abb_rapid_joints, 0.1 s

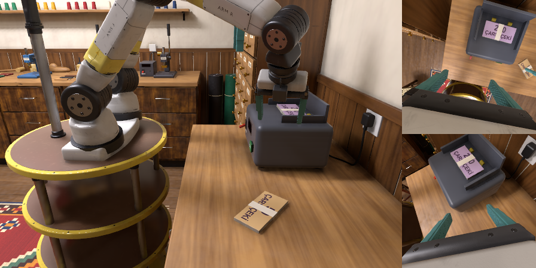R joints 0 32 -29 82 38 73 -110, 660 -243 206, 16 48 -86, 95 -31 0, 94. L joints -18 18 0 76 -9 89 19, 564 55 369, 0 0 -100, 0 -100 0, 110. Camera 471 -956 439, -4 93 -38, 100 4 -1
T_ROB_R: MoveAbsJ [-0.3,32.0,-28.5,82.2,38.4,73.0,-110.0], vmax, fine, tool0;
T_ROB_R: g_MoveTo 94.0;
T_ROB_L: MoveAbsJ [-18.4,17.9,0.3,76.0,-8.8,89.0,19.0], vmax, fine, tool0;
T_ROB_L: g_MoveTo 110.0;

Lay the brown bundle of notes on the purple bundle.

T_ROB_R: MoveAbsJ [3.1,31.3,-30.2,87.1,40.2,69.7,-113.2], vmax, fine, tool0;
T_ROB_L: MoveAbsJ [-18.4,17.9,0.3,76.0,-8.8,89.0,19.1], vmax, fine, tool0;
